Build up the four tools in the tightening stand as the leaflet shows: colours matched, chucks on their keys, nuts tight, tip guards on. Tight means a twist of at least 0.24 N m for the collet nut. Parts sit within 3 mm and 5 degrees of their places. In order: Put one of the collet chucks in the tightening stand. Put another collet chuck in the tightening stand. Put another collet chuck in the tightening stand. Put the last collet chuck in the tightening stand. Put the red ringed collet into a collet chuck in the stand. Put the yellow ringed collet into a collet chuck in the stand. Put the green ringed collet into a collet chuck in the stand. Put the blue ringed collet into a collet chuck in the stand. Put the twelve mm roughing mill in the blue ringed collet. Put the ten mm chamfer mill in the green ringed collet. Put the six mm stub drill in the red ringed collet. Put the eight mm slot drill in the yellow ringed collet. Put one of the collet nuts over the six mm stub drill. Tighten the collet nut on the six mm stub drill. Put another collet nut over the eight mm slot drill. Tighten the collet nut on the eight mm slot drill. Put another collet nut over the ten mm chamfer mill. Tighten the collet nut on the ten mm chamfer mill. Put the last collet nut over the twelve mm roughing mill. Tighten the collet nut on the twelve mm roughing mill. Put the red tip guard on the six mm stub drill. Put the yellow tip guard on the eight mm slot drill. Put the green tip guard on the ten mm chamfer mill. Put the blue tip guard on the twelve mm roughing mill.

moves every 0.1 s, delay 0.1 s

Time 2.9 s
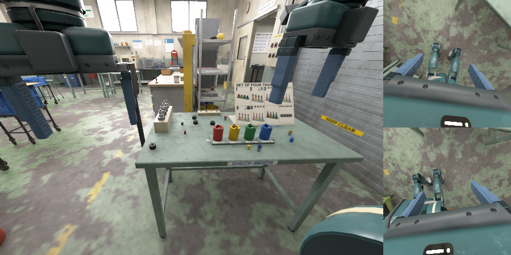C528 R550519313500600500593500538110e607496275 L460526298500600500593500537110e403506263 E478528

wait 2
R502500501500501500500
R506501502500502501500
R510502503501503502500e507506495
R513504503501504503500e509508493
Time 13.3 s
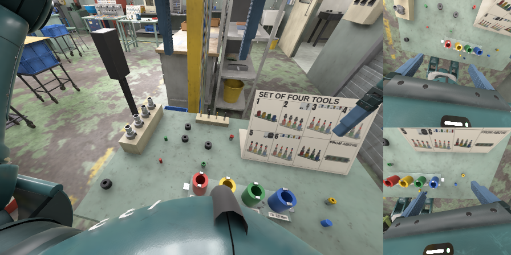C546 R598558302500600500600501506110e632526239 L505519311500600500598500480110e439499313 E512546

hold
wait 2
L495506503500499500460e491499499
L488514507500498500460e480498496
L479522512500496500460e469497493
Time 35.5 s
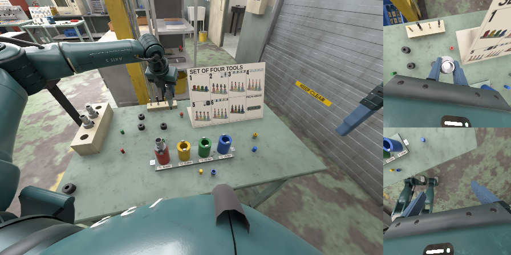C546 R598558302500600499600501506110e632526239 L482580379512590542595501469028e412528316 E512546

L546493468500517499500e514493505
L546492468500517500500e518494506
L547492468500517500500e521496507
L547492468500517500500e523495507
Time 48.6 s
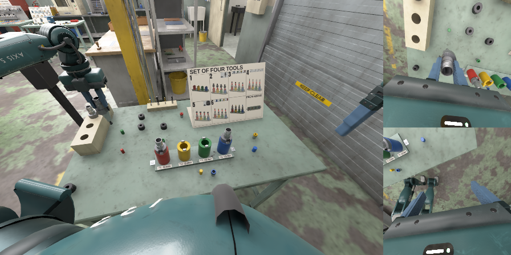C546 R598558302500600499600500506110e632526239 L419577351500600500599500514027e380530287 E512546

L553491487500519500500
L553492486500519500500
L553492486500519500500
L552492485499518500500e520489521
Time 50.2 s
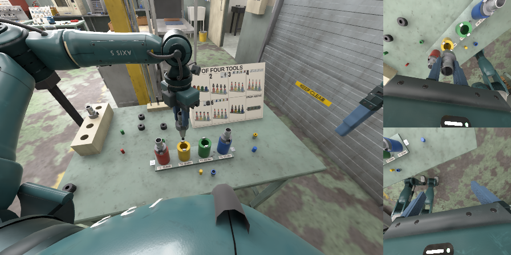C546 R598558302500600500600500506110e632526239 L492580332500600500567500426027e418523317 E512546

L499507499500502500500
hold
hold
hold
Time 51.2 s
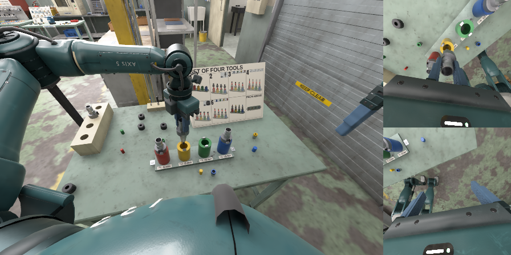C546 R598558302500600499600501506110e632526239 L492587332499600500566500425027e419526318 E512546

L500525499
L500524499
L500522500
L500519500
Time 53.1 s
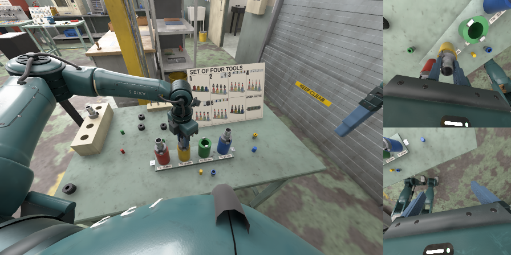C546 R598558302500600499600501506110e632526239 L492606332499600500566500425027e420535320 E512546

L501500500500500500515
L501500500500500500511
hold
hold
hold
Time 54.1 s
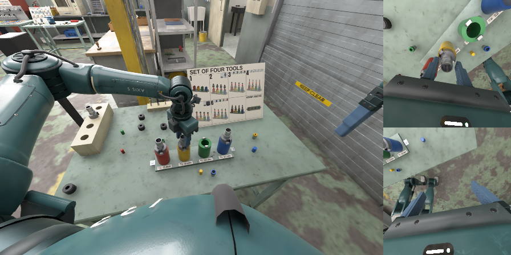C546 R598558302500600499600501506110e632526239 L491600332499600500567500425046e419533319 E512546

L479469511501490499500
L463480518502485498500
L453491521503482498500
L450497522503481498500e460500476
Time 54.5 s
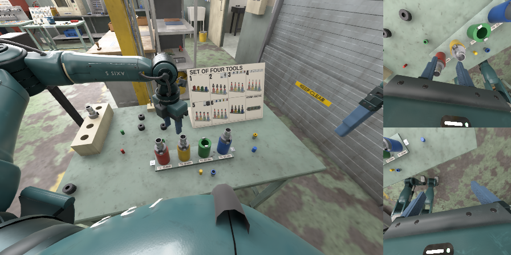C546 R598558302499600500600501506110e632526239 L478590339501600503580500440046e406530313 E512546

L450500522503481498500e463501475
L450500522503481498500
L449500523504482499500
L448501523504482500500
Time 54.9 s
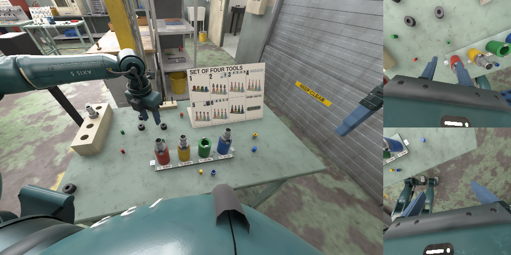C546 R598558302499600500600501506110e632526239 L456590348503600508594500465046e392531302 E512546

L449500522503481500500
L450500522503481499500
L451501522504482500500
L451501522504482500500e489501486
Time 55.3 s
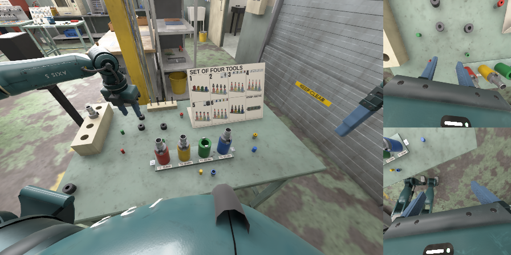C546 R598558302499600500600501506110e632526239 L434590357501599514600500492046e384534294 E512546

L450500522504482500500e491500488
L449500523504481501500e493501490
L449500524504481501500e496502494
L449499525504482501500e498501497
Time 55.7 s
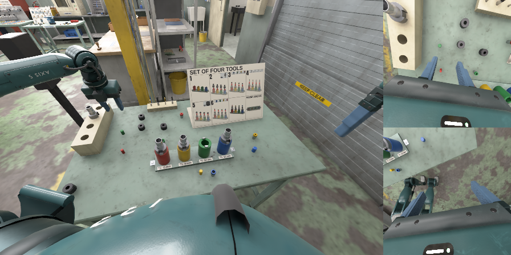C546 R598558302500600500600501506110e632526239 L412590367496598519598500519046e381534290 E512546

L449499523504482502500
L449500522504482502500
L450501521504482502500
L452502519504483502500
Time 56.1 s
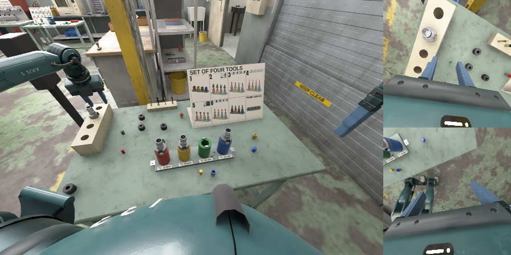C546 R598558302500600500600500506110e632526239 L390591376489597522589500545046e382535291 E512546

L459504516503485502500
L467508512502488502500
L477510509502491502500
L485511506502493501500
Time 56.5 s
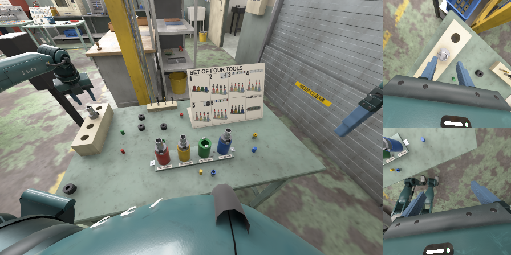C546 R598558302500600500600501506110e632526239 L374594382482596522579500562046e384536294 E512546

L492509504501496501500
L498507502500498501500
L500504501
hold
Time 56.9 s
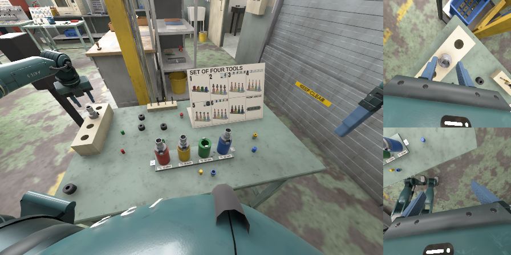C546 R598558302500600500600501506110e632526239 L373597382481596522577501564046e385537296 E512546

hold
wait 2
L501506498501499500500
L501513497
L500519497
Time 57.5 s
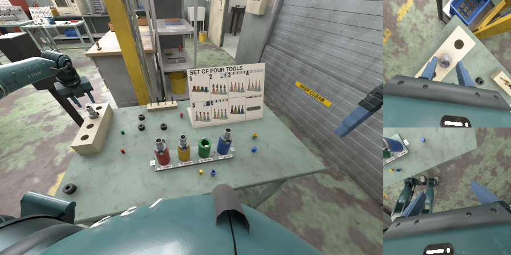C546 R598558302499600500600501506110e632526239 L373598382480595522576500565046e384538295 E512546

L500520499
L500518500
L501514500
L500510500
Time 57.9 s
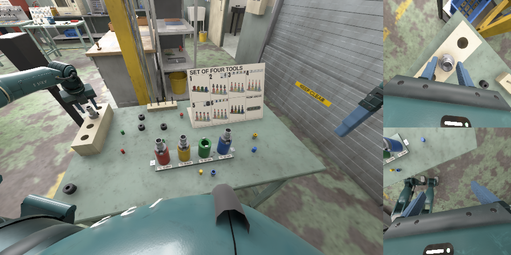C546 R598558302500600500600501506110e632526239 L373607382480595523576500565046e385540296 E512546

L500507500
hold
hold
L500500500500500499472
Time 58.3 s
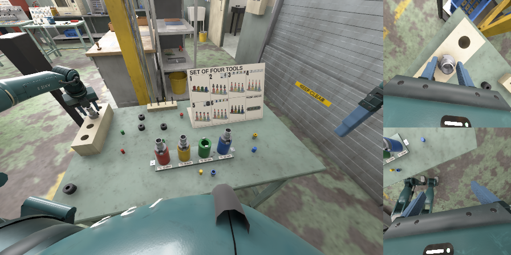C546 R598558302500600500600501506110e632526239 L373609382480595523576500565046e385541296 E512546

hold
hold
hold
hold
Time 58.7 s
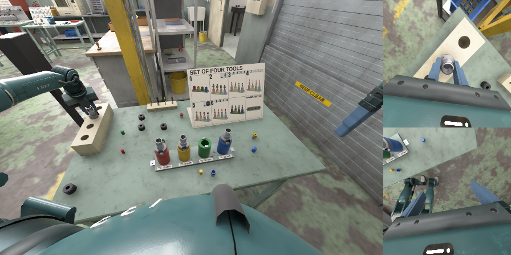C546 R598558302500600500600501506110e632526239 L373609382481596523576500565028e385541296 E512546

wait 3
L500492500
L500484500
L501475501
Re500500500 L501469500e498488497
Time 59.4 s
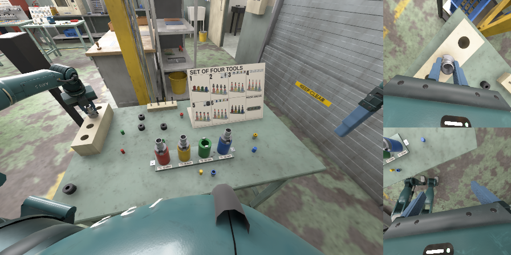C546 R598558302500600499600500506110e632526239 L373605381481596522576500565027e385540295 E512546

L501468500e498487496
L501469500
L502470499501502501500
L505469498501504501500
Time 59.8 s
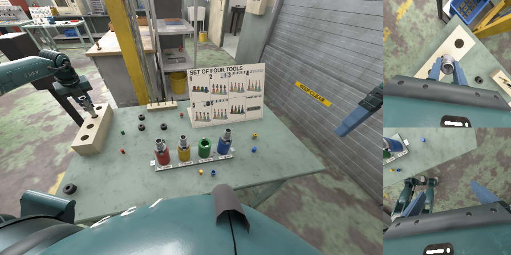C546 R598559302500600499600500506110e632526239 L374592381481595523577500564027e384535294 E512546

L519472494500508500500
L535478490500512500500
L547486487500515500500
L552492485500516500500
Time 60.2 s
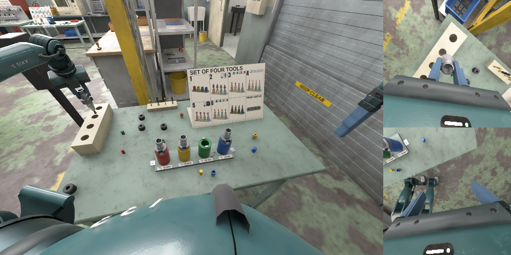C546 R598559302500600499600500506110e632526239 L387583378485595526586500551027e381533290 E512546

L554495483500516500500
L554495482500516500500
L554494482500516499500e500496499
L554495482500516499500e503494503
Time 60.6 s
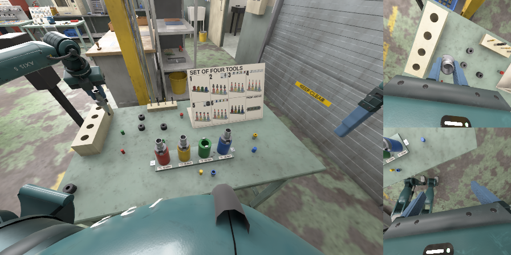C546 R598559302500600499600500506110e632526239 L406581372490595529595500532027e380533288 E512546

L554495482500516500500
L554495482500516500500
L553494483500516500500
L552495484499516500500
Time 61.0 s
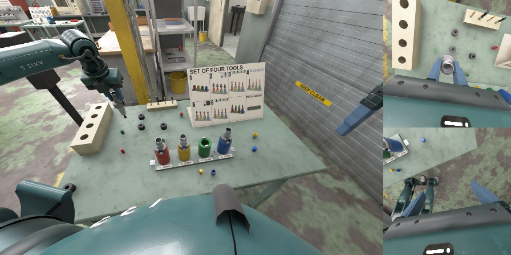C546 R598558302500600500600500506110e632526239 L429579364497595530600500509027e383530292 E512546

L552495485499516500500
L553495485500516500500
L553495484500516500500e517491518
L552493483500516499500e520489518
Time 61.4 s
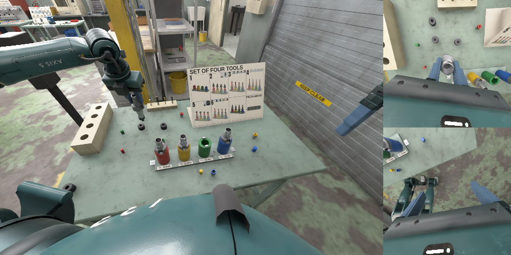C546 R598558302500600499600500506110e632526239 L452578358504596529599501485027e390528300 E512546

L552493482500516499500e522491519
L552495482500516500500e525493520
L553495483501516500500e529492521
L553495483501516500500e532493521
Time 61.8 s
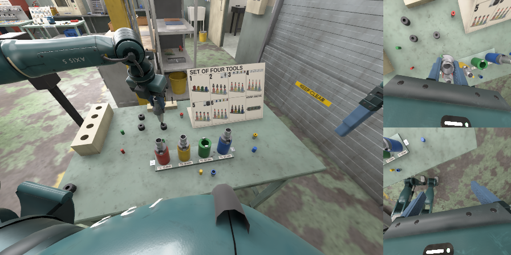C546 R598558302500600499600500506110e632526239 L477576350512595527591500459027e401525308 E512546

L554494483500516500500e535492520
L554494482500516500500e538493518
L552494482500516500500e538494516
L547496482500515499500e536496513
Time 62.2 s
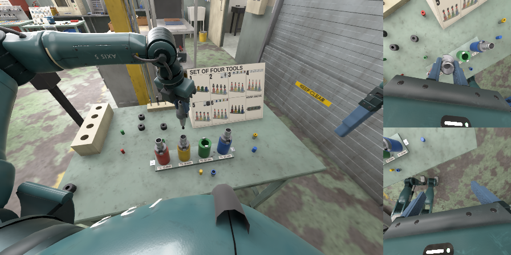C546 R598558302500600499600500506110e632526239 L498574344517596524581501441027e417522316 E512546

L538501485500512499500e530499510
L529506489500510500500e524502508
L519510494500507500500e516504505
L511513496500505500500e508506503
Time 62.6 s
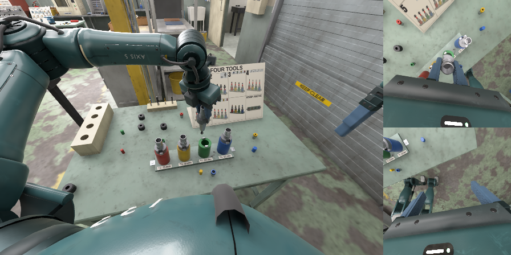C546 R598558302500600499600500506110e632526239 L514578338521596520569500427027e427523320 E512546

L504510497500504500500e503506502
L501505499e500503501
Le499501500
hold
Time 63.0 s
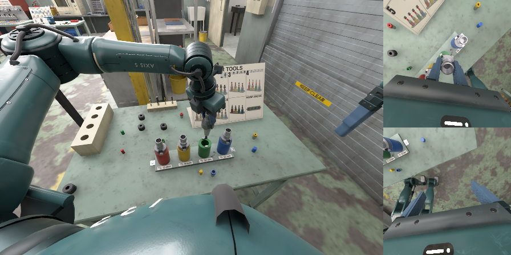C546 R598558302500600500600500506110e632526239 L515581338522596520566500425027e428525321 E512546

hold
hold
hold
L499505499
L499512498
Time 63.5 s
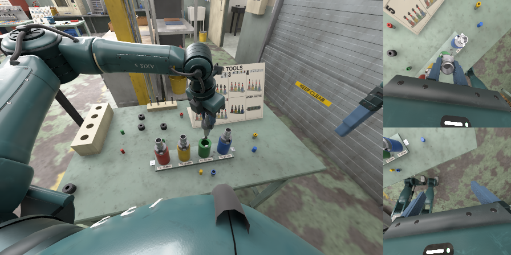C546 R598558302499600500600501506110e632526239 L515582338522596520566500425027e428525321 E512546

L499520498500500501500
L499523499
L499525500
L499525500
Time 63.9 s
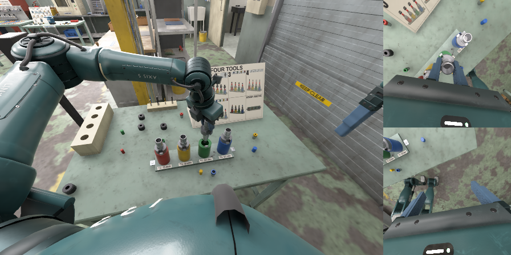C546 R598558302500600499600501506110e632526239 L515592337521596520566501425027e429530322 E512546

L500522500
L500519499
L500514499
L500511499
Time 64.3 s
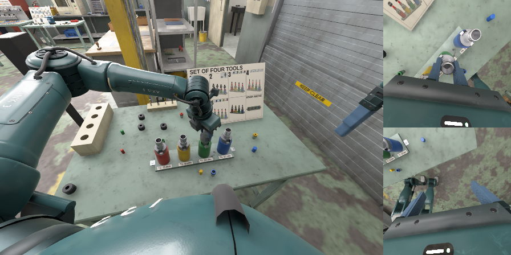C546 R598558302500600499600501506110e632526239 L514601337521596520566501425027e429535322 E512546

L500507500
L500506500
L500504500
L499503500
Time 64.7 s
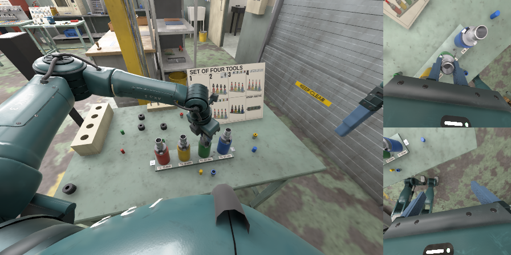C546 R598558302500600499600501506110e632526239 L515605337521596520566501425027e430537322 E512546

L499502500
L500502500
hold
hold
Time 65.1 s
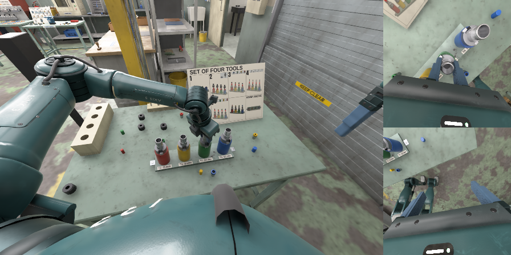C546 R598558302500600500600500506110e632526239 L515606337521596520566501425027e430537323 E512546

hold
L500498500500500500500
hold
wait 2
L500500500500500500515
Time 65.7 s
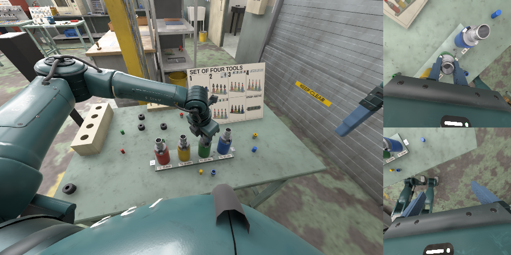C546 R598558302499600499600501506110e632526239 L515606337521596519566500425027e430537322 E512546

L500500500500500500511
hold
hold
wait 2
L500494500
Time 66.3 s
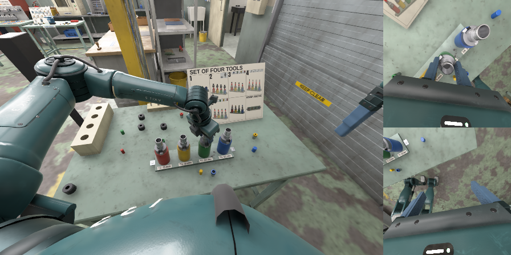C546 R598558302500600500600501506110e632526239 L515605337521596519566500425038e430537323 E512546

L501485500
L500474501500494500500
L497467501500485500500
L493467503501469500500
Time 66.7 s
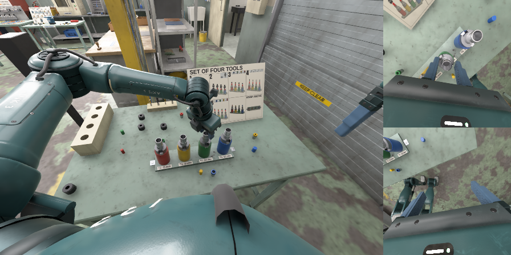C546 R598558302500600500600501506110e632526239 L514594338518596523577500436038e430532322 E512546

L487472505501455500500
L479481508502448500500
L471491509502446500500
L467499510502445500500e500494499
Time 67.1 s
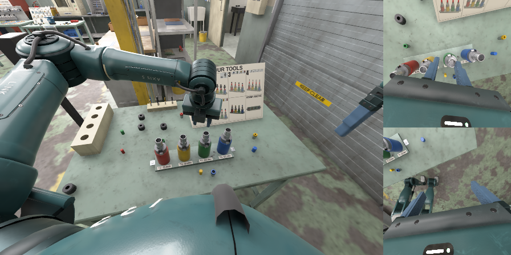C546 R598558302500600500600501506110e632526239 L504587341497595531600501508038e431526322 E512546

L466504509501446500500e500497499
L467507508501446500500
L468509507502446501500
L469510506502446501500
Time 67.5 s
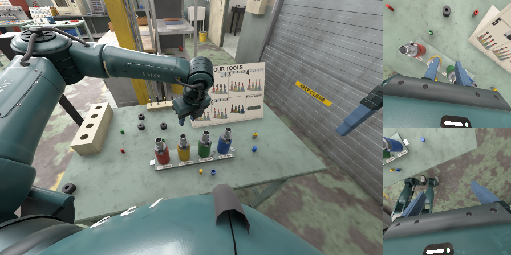C546 R598557302500600500600501506110e632526239 L491589344476594523571500570038e431526322 E512546

L470511506501446501500
L473512507500446501500
L476513509500447502500
L479513512501447502500
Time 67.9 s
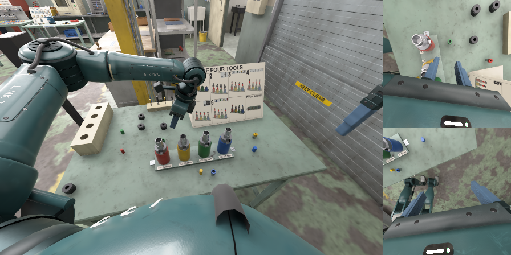C546 R598557302500600500600500506110e632526239 L480594346465594499499501600038e429531322 E512546

L483513516501447501500e499510501
L487513519500446501500
L492514520499447501500
L497515522499447501500
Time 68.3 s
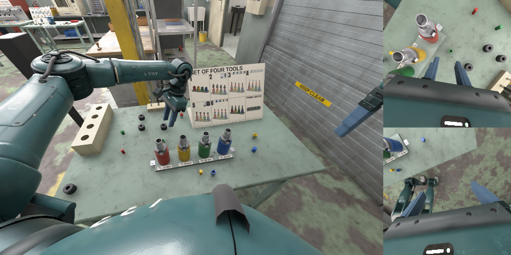C546 R598559302500600499600500506110e632526239 L474602355477593470421501562038e430537323 E512546

L501514524500447501500
L503514525500447501500
L505513527499447500500
L508513528499446500500
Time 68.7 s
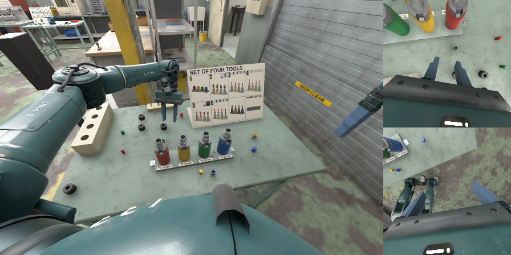C546 R598558302500600500600500506110e632526239 L476607365501592461400500497038e435544323 E512546

L509512529500446500500
L510512530500447500500
L510512531500447499500
L511512532500446499500
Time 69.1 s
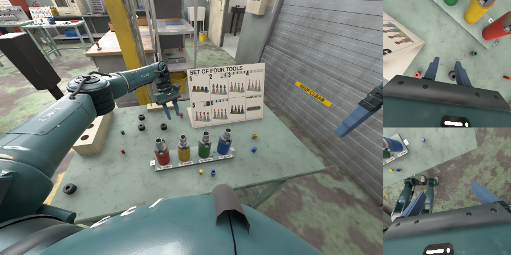C546 R598558302500600500600501506110e632526239 L480613380532592476440500420038e437549323 E512546

L510512533500446499500
L511511533500448498500
L510511532501450498500
L508509527501457499500
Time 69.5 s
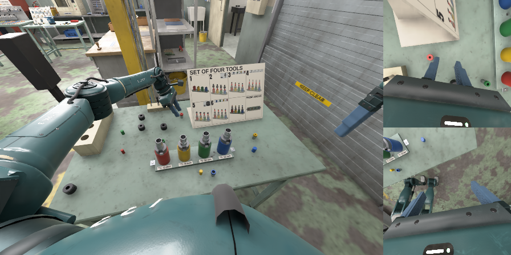C546 R598558302500600500600501506110e632526239 L484617392542591501503500400038e434552322 E512546

L507507521501465499500
L505505516501473499500
L503503512501480499500
L502502507500487500500
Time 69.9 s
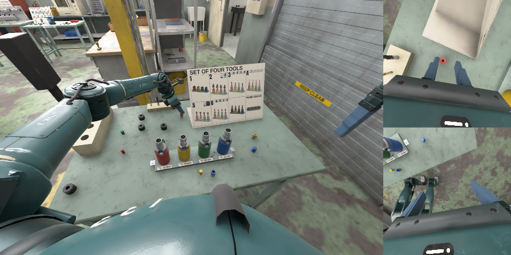C546 R598558302500600500600501506110e632526239 L486619399539590520545500410038e433552322 E512546

L502501505500492500500
L501501502501496500500
hold
L499500500500500500500
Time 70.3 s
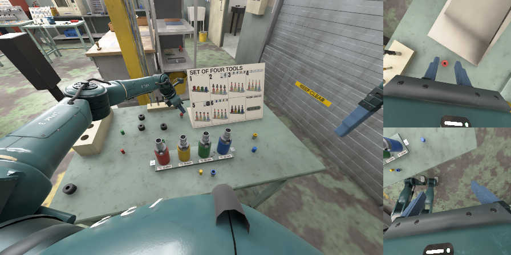C546 R598558302500600500600500506110e632526239 L486620400537590523551501414038e433552322 E512546

hold
L501500500
hold
hold
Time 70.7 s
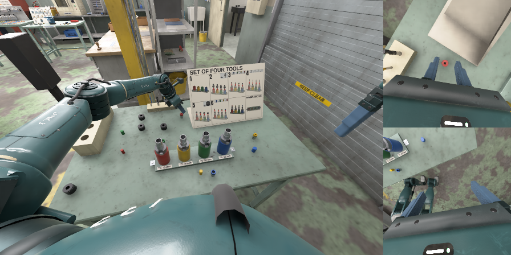C546 R598558302500600500600501506110e632526239 L486620401537590523551500414038e434552322 E512546

hold
L500506501
L500512502
L501514502
L500513501
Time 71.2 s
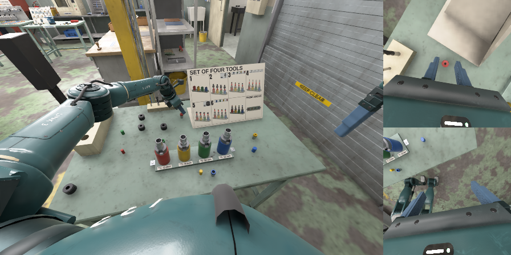C546 R598558302500600500600501506110e632526239 L486624401537590523551500414038e436554322 E512546

L501510500
L500507500
L500504500
hold
